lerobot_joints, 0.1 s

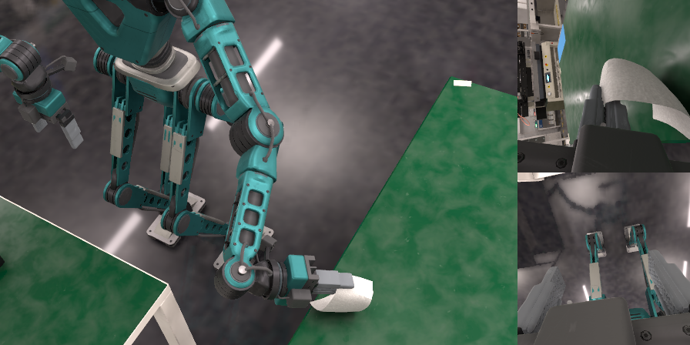R joints 94 11 -92 106 -87 87 -85, 346 28 907, 0 0 -100, 0 -100 0, 94. L joints 40 48 -22 45 -13 -105 12, 349 708 834, -57 70 -42, 26 -33 -91, 6. Torso joints 139. Camera 889 1021 1980, -47 -40 -79, -52 85 -12
{"right_j1.pos": 93.8, "right_j2.pos": 11.4, "right_j3.pos": -92.2, "right_j4.pos": 106.5, "right_j5.pos": -86.8, "right_j6.pos": 87.5, "right_j7.pos": -85.0, "right_grip.pos": 100, "left_j1.pos": 40.5, "left_j2.pos": 47.7, "left_j3.pos": -21.8, "left_j4.pos": 44.8, "left_j5.pos": -12.5, "left_j6.pos": -104.8, "left_j7.pos": 12.4, "left_grip.pos": 7, "t1.pos": 139.5}

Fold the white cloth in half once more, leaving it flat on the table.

{"right_j1.pos": 93.8, "right_j2.pos": 11.4, "right_j3.pos": -92.2, "right_j4.pos": 106.5, "right_j5.pos": -86.8, "right_j6.pos": 87.5, "right_j7.pos": -85.0, "right_grip.pos": 100, "left_j1.pos": 35.4, "left_j2.pos": 50.6, "left_j3.pos": -20.0, "left_j4.pos": 48.1, "left_j5.pos": -10.4, "left_j6.pos": -102.0, "left_j7.pos": 12.0, "left_grip.pos": 0, "t1.pos": 139.4}
